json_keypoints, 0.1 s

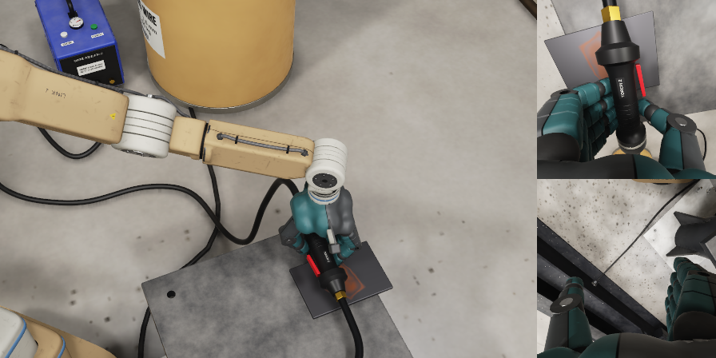R 662 -242 696, 0 0 -100, 0 100 0, 156, tips 0 -96 181, 43 93 184, 14 93 184, -14 93 184, -43 93 184. L 597 501 600, 1 -1 -100, -84 -55 0, 34, tips 0 31 179, 43 -28 183, 14 -28 183, -14 -28 183, -43 -28 183. Camera 790 -271 1923, -21 54 -81, 93 38 1
{"right": {"points": [662.0, -241.3, 815.7, 661.9, -329.9, 696.0, 661.8, -153.5, 695.4], "thumb": [0.0, -95.8, 180.6], "index": [42.7, 92.9, 183.7], "middle": [14.2, 92.9, 183.7], "ring": [-14.2, 92.9, 183.7], "little": [-42.7, 92.9, 183.7]}, "left": {"points": [596.6, 502.0, 719.6, 574.7, 485.9, 599.7, 619.6, 515.2, 599.6], "thumb": [0.0, 31.1, 179.0], "index": [42.7, -28.3, 183.2], "middle": [14.2, -28.2, 183.2], "ring": [-14.2, -28.2, 183.2], "little": [-42.7, -28.3, 183.2]}}

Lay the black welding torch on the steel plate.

{"right": {"points": [662.2, -241.4, 815.6, 661.9, -330.0, 695.9, 661.8, -153.6, 695.3]}, "left": {"points": [596.9, 500.9, 719.5, 581.8, 490.1, 599.4, 614.1, 510.9, 599.6], "thumb": [0.0, 4.8, 168.8], "index": [42.7, -15.2, 179.1], "middle": [14.2, -16.1, 180.0], "ring": [-14.2, -16.1, 180.0], "little": [-42.7, -15.3, 179.1]}}
